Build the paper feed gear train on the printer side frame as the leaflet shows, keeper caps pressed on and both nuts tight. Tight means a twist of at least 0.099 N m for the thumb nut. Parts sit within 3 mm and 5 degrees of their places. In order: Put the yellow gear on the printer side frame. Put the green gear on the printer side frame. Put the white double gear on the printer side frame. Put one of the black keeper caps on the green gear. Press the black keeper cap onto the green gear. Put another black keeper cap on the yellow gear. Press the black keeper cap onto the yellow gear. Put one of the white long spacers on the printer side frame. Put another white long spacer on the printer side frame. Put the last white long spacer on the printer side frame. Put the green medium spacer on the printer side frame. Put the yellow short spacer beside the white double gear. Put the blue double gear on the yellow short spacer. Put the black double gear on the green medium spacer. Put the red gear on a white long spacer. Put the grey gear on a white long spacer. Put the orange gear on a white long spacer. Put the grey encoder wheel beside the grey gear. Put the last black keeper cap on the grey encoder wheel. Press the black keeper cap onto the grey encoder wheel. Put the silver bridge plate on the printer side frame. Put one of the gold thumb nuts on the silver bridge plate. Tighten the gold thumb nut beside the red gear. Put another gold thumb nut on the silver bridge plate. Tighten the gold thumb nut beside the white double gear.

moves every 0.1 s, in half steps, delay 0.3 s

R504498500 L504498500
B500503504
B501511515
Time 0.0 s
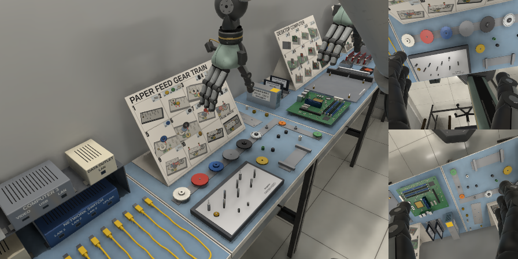C533 R606571460500600500415500447126t500425645i523574647m500574647r477574647e677497478 L516584423500600500585500553126t500576645i523426647m500426647r477426647e536487351

R500500496 B502521530
B502531544
B502540556
B502547565
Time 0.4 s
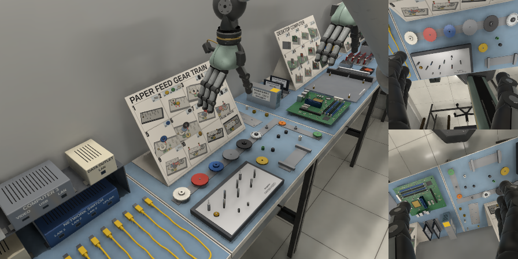C533 R602571458500600499417499444126t500425645i523574647m500574647r477574647e674497478 L513583418500600500583501556126t500576645i523426647m500426647r477426647e535487348

B502550569
B502550571
B502550571
L506496500 B502546567
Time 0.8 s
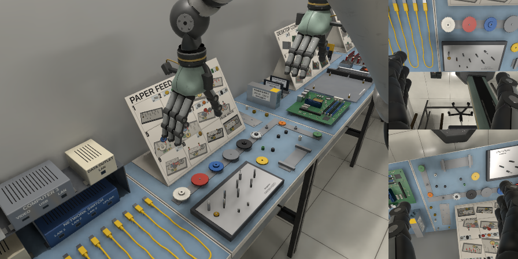C533 R570571438500600500428500431126t500425645i523574647m500574647r477574647e641497472 L490584383500600500572500569126t500576645i523426647m500426647r477426647e526487321

B502541559
B502534549
B501525535
B501514520
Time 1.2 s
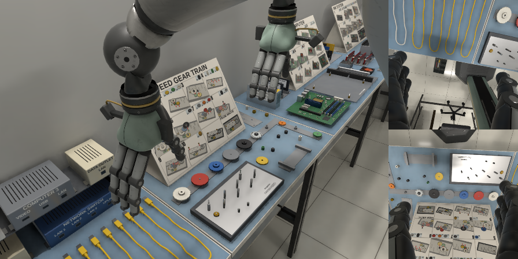C533 R540571408500600500444500417126t500425645i523574647m500574647r477574647e603497456 L473584338500600500556500583126t500576645i523426647m500426647r477426647e520487285

hold
hold
hold
hold
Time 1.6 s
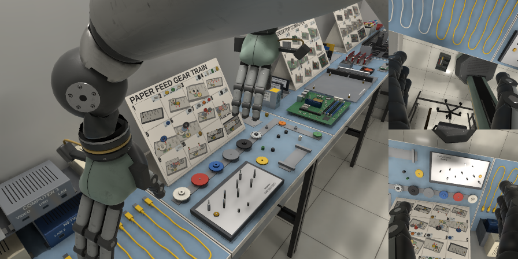C533 R529571393500600500451501413126t500425645i523574647m500574647r477574647e584497445 L468584318500600500549499587126t500576645i523426647m500426647r477426647e521487265

hold
hold
hold
hold
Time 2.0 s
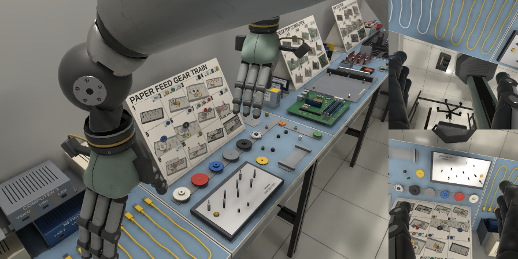C533 R530571395500600500451500413126t500425645i523574647m500574647r477574647e584497445 L469584319500600500549500587126t500576645i523426647m500426647r477426647e521487266

hold
hold
Ri500502499r500502499
Ri500509496r500509496
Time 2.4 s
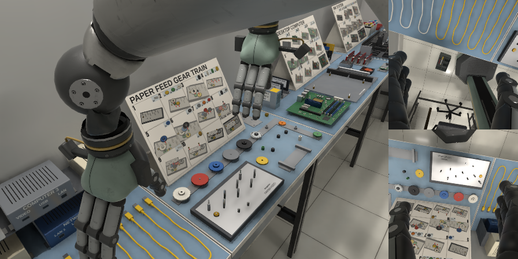C533 R530571394500600500451500413126t500425645i523574647m500574647r477574647e583497445 L469584319500600500549500587126t500576645i523426647m500426647r477426647e521487265

Ri500514493r500514493
Ri500522487r500522487
Ri500516490r500516490
Ri500513491r500513491
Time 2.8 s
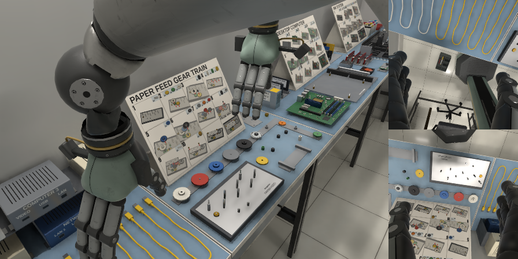C533 R529571394500600500451500413126t500425645i523578645m500574647r477578645e583497445 L469584319500600500549500587126t500576645i523426647m500426647r477426647e521487265

Ri500508494r500508494
Ri500506495r500506495
Ri500504497r500504497
Rt500503500m500497500
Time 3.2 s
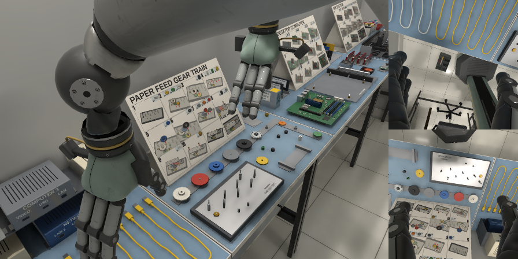C533 R529571394500600500451500413126t500424645i523598632m500574647r477598632e583497445 L469584319500600500549500587126t500576645i523426647m500426647r477426647e521487265

Rt500507500i500501499m500494500r500501499e504494496
R504500502t500510500m500491500
R504504504500498500500t500511500m500490500e510490497
R504506506500496500500t500510500m500489500e512490497
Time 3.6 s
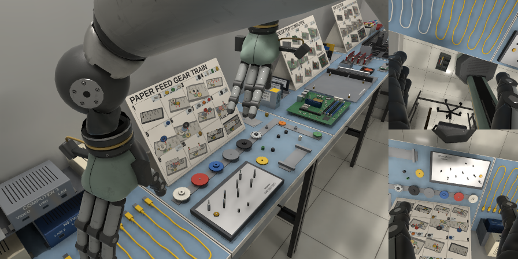C533 R529571394500600500451500413126t500427645i523603629m500571647r477603629e584496445 L469584319500600500549500587126t500576645i523426647m500426647r477426647e521487265

R506508508500496500500t500508500m500489500e510492499
R507510510500496500500t500506499m500489499e510496503
R507512510500494502500t500505499m500489499e510496503
R509514509500492502500t500506500m500489500e510496505
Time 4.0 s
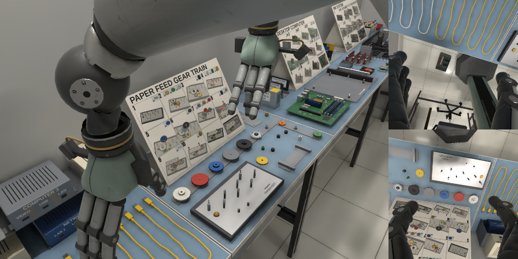C533 R530572395501600500453500412101t500439646i523602629m500558647r477602629e586494444 L469584319500600500549500587126t500576645i523426647m500426647r477426647e521487265

R511516511500492500500t500507500m500489500e510498505
R511518513500492500500t500509500m500489500e510498505
R511520515500488500500t500509500m500495500e510498507
R509520517500486500500t500509499m500495500e509500509
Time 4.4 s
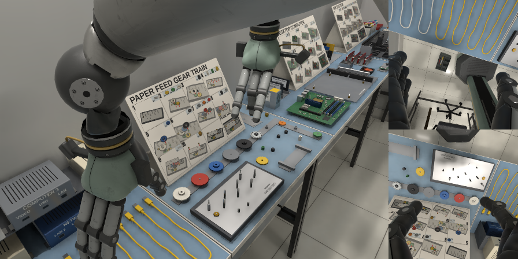C533 R531575397500600500457500410085t500444645i523602629m500547646r477602629e588493445 L469584319500600500549500587126t500576645i523426647m500426647r477426647e521487265

R509524517500486500500t500509499m500496500e505508512
R509528519500484500500t500509500m500496500e503512516
R509528519498482500500t500509500e503514518
R511528521500480500500t500504500i500499501m500492499r500499501
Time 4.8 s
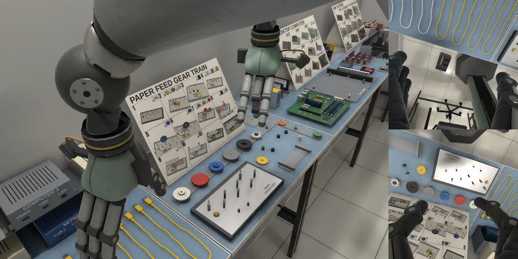C533 R532580400500600500465501406068t500453645i523602629m500539646r477602629e590493446 L469584319500600500549500587126t500576645i523426647m500426647r477426647e521487265

R513530523500478502500t500501500i500501500m500499500r500501500
R513530523500476500500t500502500
R511532523500474500500
R511534523500474500500t500503500
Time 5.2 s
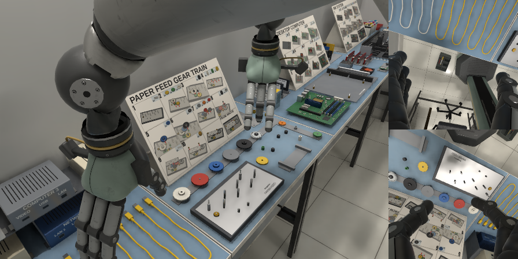C533 R534586405500600500479500402054t500461645i523602629m500533646r477602629e591495450 L469584319500600500549500587126t500576645i523426647m500426647r477426647e521487265

R514536525500472500500t500502500
R514534525500472502500
R514536525500470502500
R514534525500470500500
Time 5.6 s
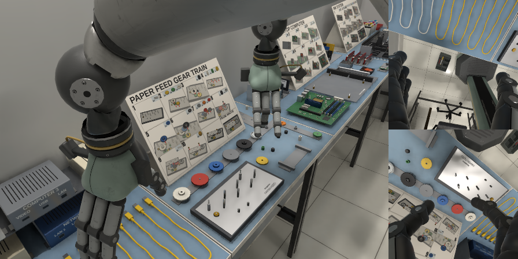C533 R536594410501600500498500400054t500462645i523602630m500534646r477602630e593499454 L469584319500600500549500587126t500576645i523426647m500426647r477426647e521487265

R514536525500468500500
R514536525500468500500
R516536525500470500500
R514534525500470500500
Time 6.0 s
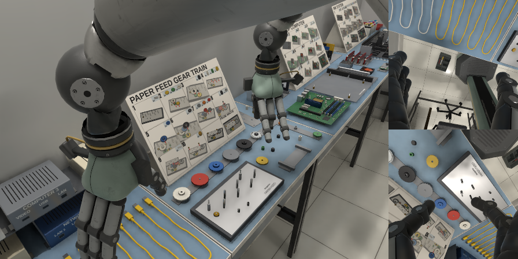C533 R539601415500600500521500402054t500463645i523601630m500535646r477601630e594503458 L469584319500600500549500587126t500576645i523426647m500426647r477426647e521487265

R514534525500470502500
R513534523500472502500
R513534523500472500500
R515536523502474500500
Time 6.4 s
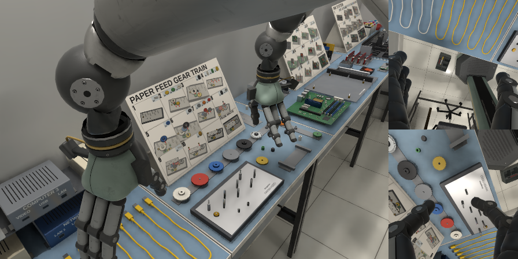C533 R541610421500600500543499410054t500463645i523601630m500535646r477601630e595507462 L469584319500600500549500587126t500576645i523426647m500426647r477426647e521487265

R511534523502476500500
R511532521500478500500
R509532521500480500500e505536522
R509532519500480502500e503542524
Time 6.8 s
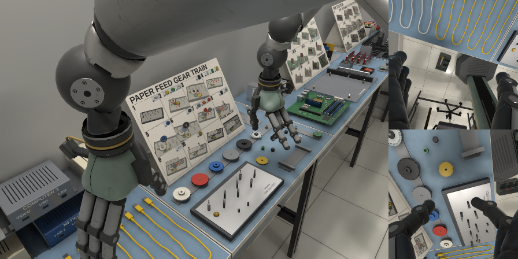C533 R544617426500600500561500420054t500463645i523601630m500535646r477601630e597512466 L469584319500600500549500587126t500576645i523426647m500426647r477426647e521487265

R509534515500482500500e501532516
R509532513500486500500e498522508
R509532509500488500500e497524510
R506530508500488502500e497530512
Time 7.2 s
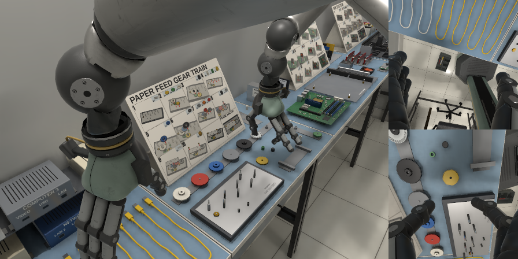C533 R545625430500600500572500431054t500463645i523601630m500535646r477601630e598518470 L469584319500600500549500587126t500576645i523426647m500426647r477426647e521487265

R502530504500492502500e493534510
R502528502500494500500e490532507
R502524500
R502520500
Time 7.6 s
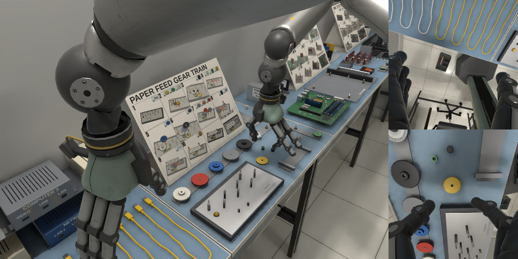C533 R546632432500600500578500438054t500463645i523601630m500535646r477601630e598524472 L469584319500600500549500587126t500576645i523426647m500426647r477426647e520487265

R502518498
R502518498
R502514500
R502512500
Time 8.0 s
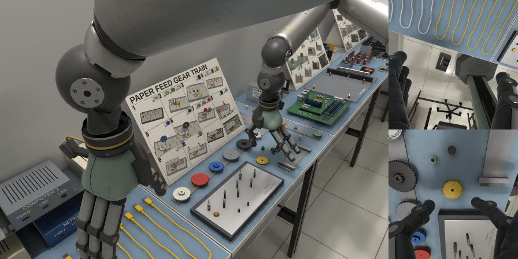C533 R546637433500600500579499439054t500463645i523601630m500535646r477601630e596529473 L469584319500600500549500587126t500576645i523426647m500426647r477426647e521487265

R500508500
R500506498
hold
R502502500
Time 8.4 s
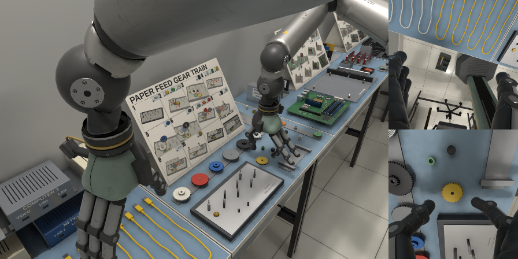C533 R546641433500600500579499439054t500463645i523601630m500535646r477601630e595531473 L469584319500600500549500587126t500576645i523426647m500426647r477426647e521487265

R502500500
hold
hold
hold
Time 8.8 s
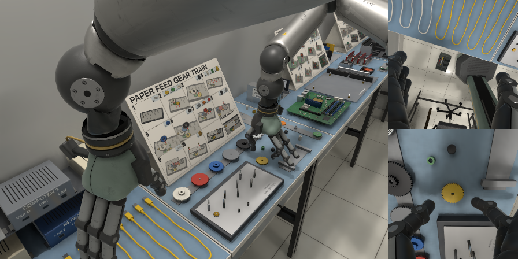C533 R546641433500600500579500439054t500463645i523601630m500535646r477601630e595532473 L469584319500600500549500587126t500576645i523426647m500426647r477426647e521487265

hold
R504498498
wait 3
Rt500499501m500502501
Rt500490503m500510503
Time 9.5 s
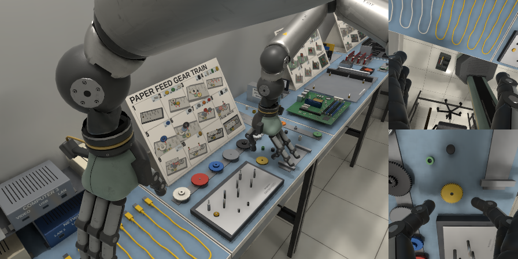C533 R546641432500600500579500439054t500463645i523601630m500535647r477601630e595531473 L469584319500600500549500587126t500576645i523426647m500426647r477426647e521487265

Rt500480504m500524503
R502498500t500470501m500532500
Rt500472498m500530497
Rt500480497
hold
Rt500492498
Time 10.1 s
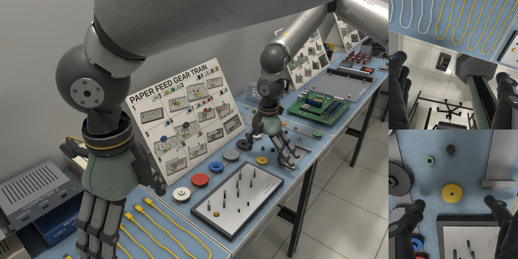C533 R546641432500600500579500439101t500442649i523601630m500561649r477601630e595531473 L469584319500600500549500587126t500576645i523426647m500426647r477426647e521487265

hold
hold
Rt500505499m500497500
Rt500509500m500493500
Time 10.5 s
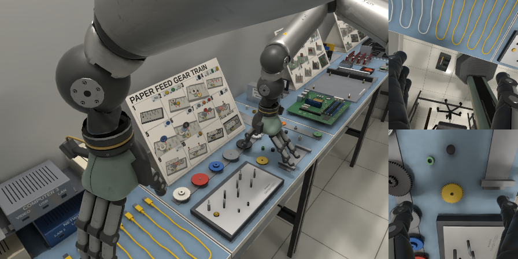C533 R546641432500600500579500439126t500427646i523601630m500574646r477601630e595531473 L469584319500600500549500587126t500576645i523426647m500426647r477426647e521487265

Rt500512500m500490500
Rt500510500m500489500
Rt500509500m500489500
Rm500489500
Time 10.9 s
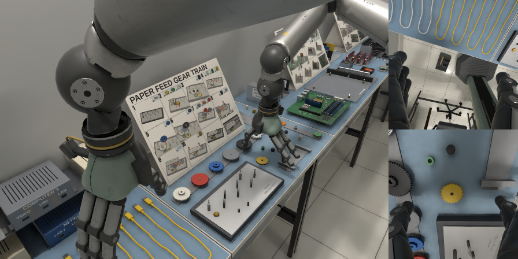C533 R546641432500600500579500439120t500431645i523601630m500569647r477601630e595531473 L469584319500600500549500587126t500576645i523426647m500426647r477426647e521487265

Rt500506500m500489500
Rt500505499m500489500
Rt500506499m500488497
Rt500507499m500488493
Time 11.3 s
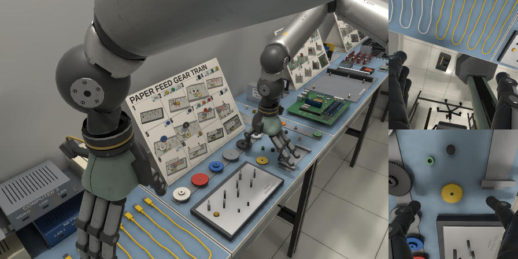C533 R546641432500600500579500439097t500441646i523601630m500555647r477601630e595531473 L469584319500600500549500587126t500576645i523426647m500426647r477426647e521487265

Rt500508500m500488489
Rt500509499m500490487
Rt500509496m500496493
Rt500509493m500497495
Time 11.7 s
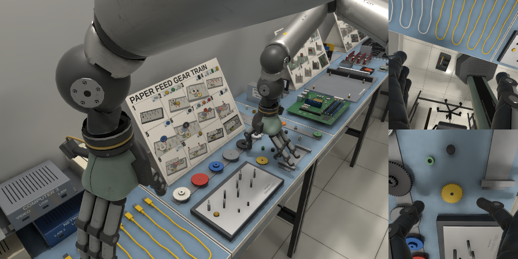C533 R546641432500600500579500439072t500448645i523601630m500538641r477601630e595531473 L469584319500600500549500587126t500576645i523426647m500426647r477426647e521487265

Rt500509490m500499497
hold
Rt500504494m500500499
Rt500503495
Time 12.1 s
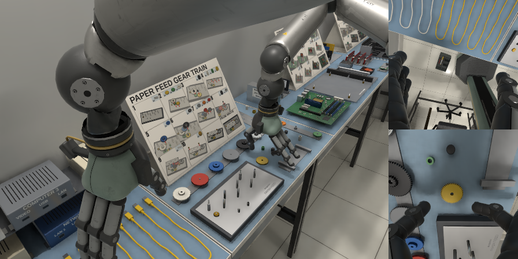C533 R546641432500600500579500439057t500458641i523601630m500533632r477601630e595531473 L469584319500600500549500587126t500576645i523426647m500426647r477426647e521487265

Rt500502495
Rt500502499i500501499m500498499r500501499
Rt500502502i500499500m500493498r500499500
Rt500501500i500501499m500501500r500501499
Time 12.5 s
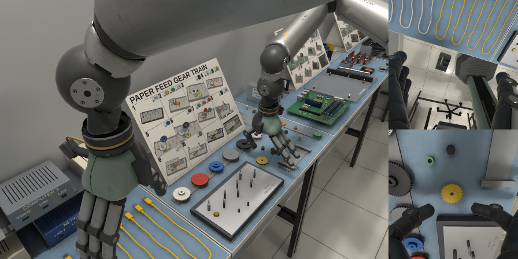C533 R546641432500600500579500439049t500465631i523601630m500532631r477601630e595531473 L469584319500600500549500587126t500576645i523426647m500426647r477426647e521487265

R500500500i500503497m500502501r500503497
Rt500500498i500504496r500504496
R502500502t500500498
Ri500503498r500503497
R502500500i500502498r500502498
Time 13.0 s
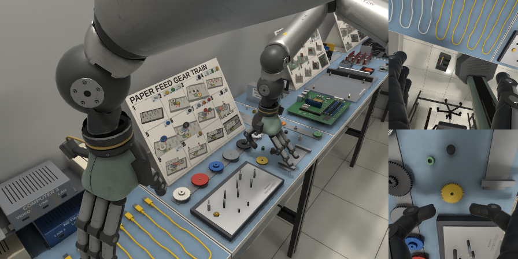C533 R546641432500600500579500439046t500467631i523599632m500530630r477599632e595531473 L469584319500600500549500587126t500576645i523426647m500426647r477426647e521487265

R502500500i500504496
R502500500i500502498
R502502502500502502500r500502498
hold
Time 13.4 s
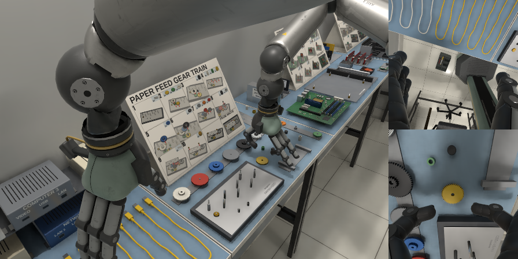C533 R546642433500600500579500439047t500467629i523600631m500532631r477599632e595532473 L469584319500600500549500587126t500576645i523426647m500426647r477426647e521487265

Rr500505496
R502500498
hold
hold
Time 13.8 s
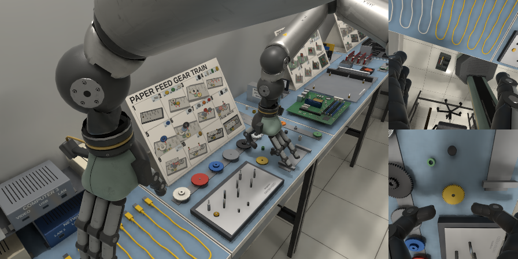C533 R546642433499600500579500438047t500467629i523603629m500532631r477597634e595532474 L469584319500600500549500587126t500576645i523426647m500426647r477426647e521487265

Rr500502498
hold
R502500500
Rr500502498
Rr500503497
hold
Rt500498502m500501502
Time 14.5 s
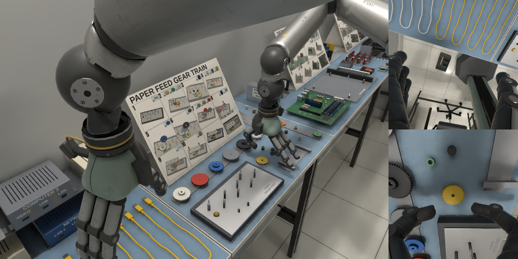C533 R546642433499600500579500438047t500467629i523603629m500532631r477600631e595532474 L469584319500600500549500587126t500576645i523426647m500426647r477426647e521487265

Rt500491509m500509508
Rt500479516m500524515
Rt500467515m500536514
Rt500468509m500532508
hold
Rt500487499
Rm500502500
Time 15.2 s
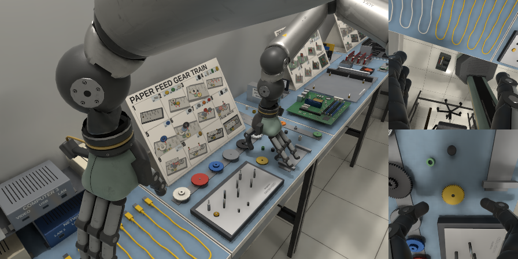C533 R546642433499600500579500438101t500443645i523603629m500561647r477601631e595532474 L469584319500600500549500587126t500576645i523426647m500426647r477426647e521487265

hold
Rt500503500m500497500r500502498
Rt500507500m500493500
Rt500510500m500490500
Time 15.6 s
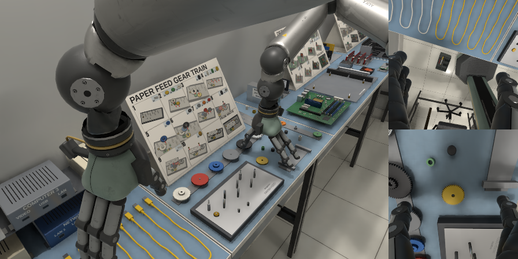C533 R546642433499600500579500438126t500425645i523603629m500574647r477601631e595532474 L469584319500600500549500587126t500576645i523426647m500426647r477426647e521487265

Rt500510499m500490499
Rt500509499m500490499
Rt500508499m500490499
Rt500506500m500489500
Rt500506500m500489500
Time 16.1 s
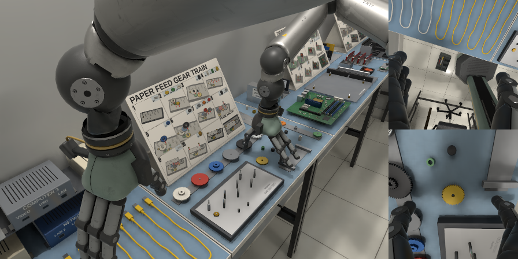C533 R546642433499600500579500438109t500436645i523603629m500562647r477600632e595532474 L469584319500600500549500587126t500576645i523426647m500426647r477426647e521487265

Rt500507500m500488500
Rt500508500m500488500
Rt500508500m500488500
Rt500508500m500494500
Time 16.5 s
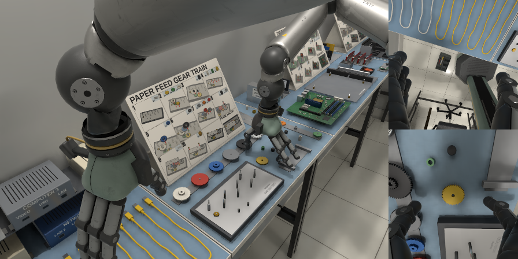C533 R546642433499600500579500438089t500443645i523603629m500550646r477600632e595532474 L469584319500600500549500587126t500576645i523426647m500426647r477426647e521487265

Rt500509500m500495500
Rt500509500m500496500
Rt500509500m500496500
Rt500509500
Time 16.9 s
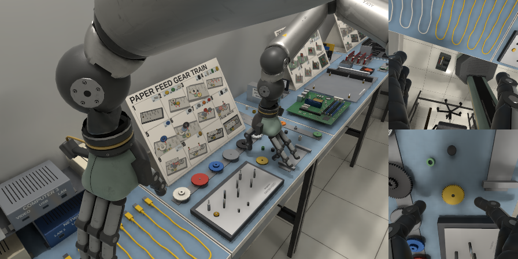C533 R546642433499600500579500438071t500450645i523603629m500538646r477600632e595532474 L469584319500600500549500587126t500576645i523426647m500426647r477426647e521487265

Rt500501500m500496500
Rt500508498i500497503m500485497r500501499
Rt500502499i500501500m500499500r500503497
Rt500503500i500500499m500499500
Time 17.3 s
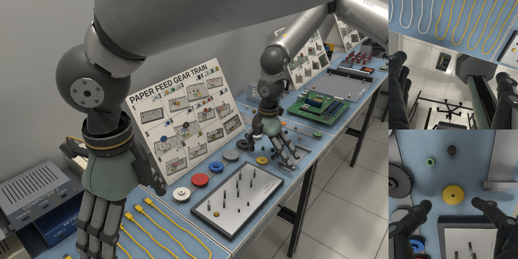C533 R546642433499600500579500438058t500459645i523603629m500535646r477600632e595532474 L469584319500600500549500587126t500576645i523426647m500426647r477426647e521487265

Ri500501499m500508501
Rr500503498
R502500498t500501500
R502502500i500503497r500503497
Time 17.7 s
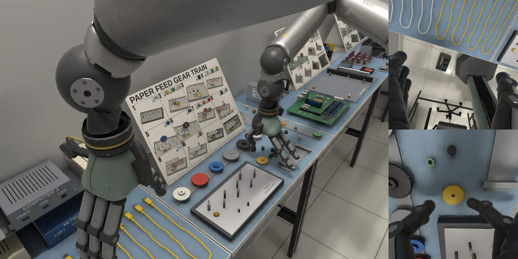C533 R546642433499600500579500438048t500463644i523602630m500529646r477599632e595532474 L469584319500600500549500587126t500576645i523426647m500426647r477426647e521487265

R502504500
R502504500
R500504500502500500500
R500502500
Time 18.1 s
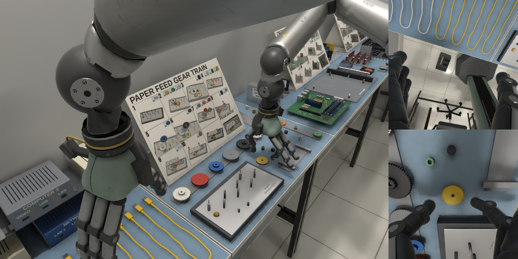C533 R546643433499600500579500438052t500464645i523601631m500534646r477601630e595533474 L469584319500600500549500587126t500576645i523426647m500426647r477426647e521487265

R502502498
R502502498500502500500
R502502498
R502502500
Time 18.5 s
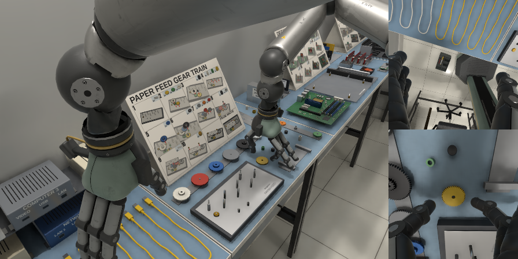C533 R546644433500600501579501438052t500464645i523601631m500534646r477603629e594533473 L469584319500600500549500587126t500576645i523426647m500426647r477426647e521487265

R502502500
R502502498
Re500514502
R502500498
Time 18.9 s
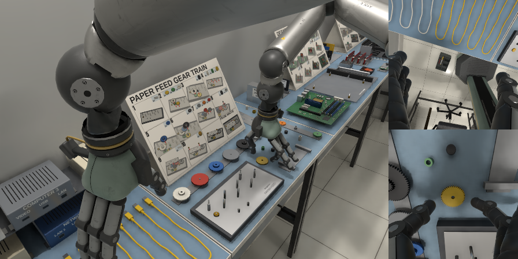C533 R546645433500600501578501438052t500464645i523601631m500534646r477603629e594534473 L469584319500600500549500587126t500576645i523426647m500426647r477426647e521487265

Re500516504
hold
hold
hold
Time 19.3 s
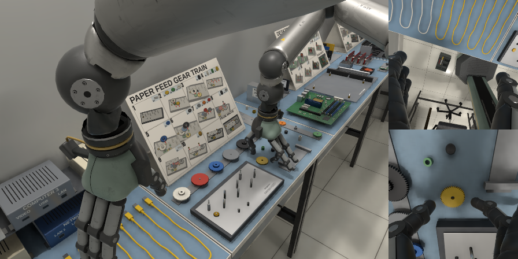C533 R546645432500600500578500438052t500464645i523601631m500534646r477603629e594535474 L469584319500600500549500587126t500576645i523426647m500426647r477426647e521487265

R502498500500500500500
R502500500
R502506502
R502508502
R502508504
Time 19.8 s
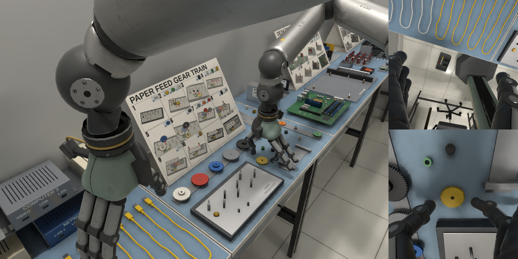C533 R546645432500600500578500438052t500464645i523601631m500534646r477603629e594537474 L469584319500600500549500587126t500576645i523426647m500426647r477426647e520487265

R502508502
R502508500
R502506500
R502504500
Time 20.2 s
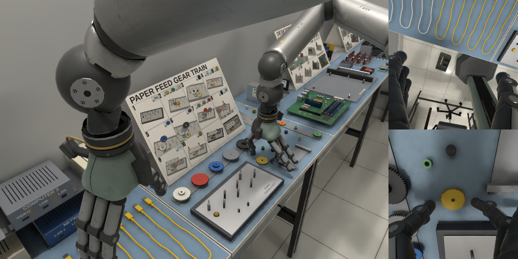C533 R546647433500600500578500438052t500464645i523601631m500534646r477603629e594538475 L469584319500600500549500587126t500576645i523426647m500426647r477426647e520487265

hold
R502500500
R502498500m500500501
hold
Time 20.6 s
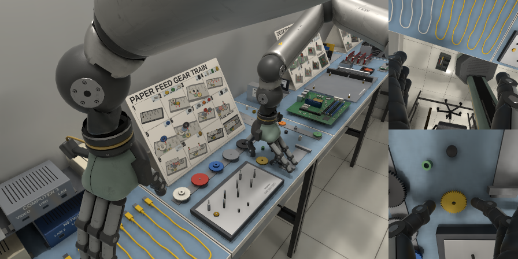C533 R546648433500600500578500438052t500464645i523601631m500534646r477603629e594539475 L469584319500600500549500587126t500576645i523426647m500426647r477426647e520487265

hold
R502500498
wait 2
Rt500503500i500502498m500497500
R502500500500500498500t500505500m500495500
R502500500498500498500
R500500500t500505500m500495500
Rt500505500m500495500
R502500498500500498500t500505500m500495500
